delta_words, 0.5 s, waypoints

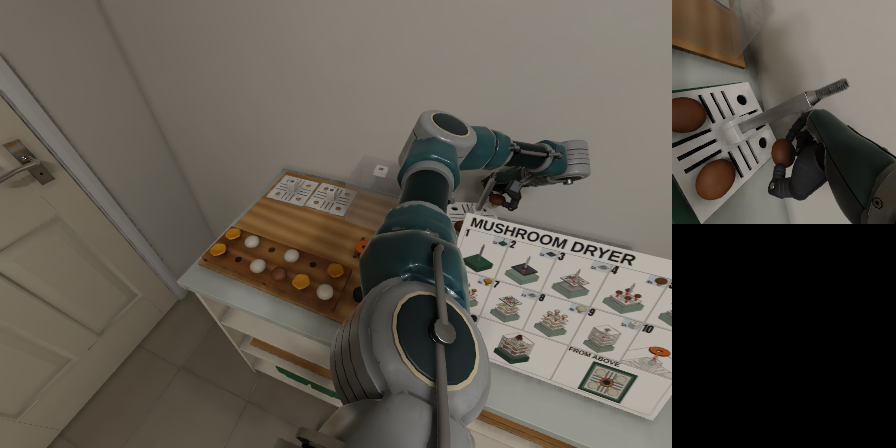R 460 484 571, 22 97 8, -38 1 92, 22, tips 17 21 107, 17 72 108, 6 44 66, -10 42 59, -21 41 53. Base. Head -68 45. Camera 613, 0 71 70, 100 0 0

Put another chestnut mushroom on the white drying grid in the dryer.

R left 5 up 1 away 3 ccw 3 close 15t500502499i501496499m500500500r500500499l500500500 B500500500
